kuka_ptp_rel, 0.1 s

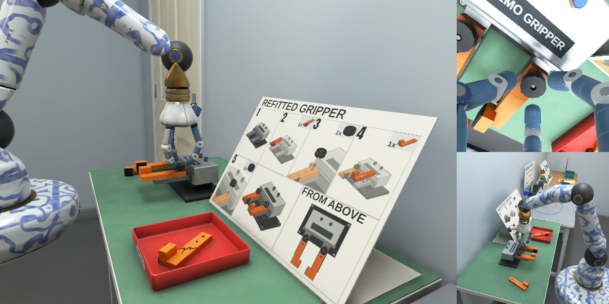R joints -10 19 -30 107 11 57 59, 466 -108 954, 0 0 -100, 11 -99 0, 36, tips 0 -26 147, 22 12 146, -23 13 147. Torso joints 482. Base. Camera 212 -821 1165, 47 85 -24, 88 -48 2

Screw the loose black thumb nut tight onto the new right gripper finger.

PTP_REL {A1 1.91, A2 -0.33, A3 2.42, A4 0.08, A5 -1.01, A6 -0.16, A7 -12.10}
GRIP(36.8)
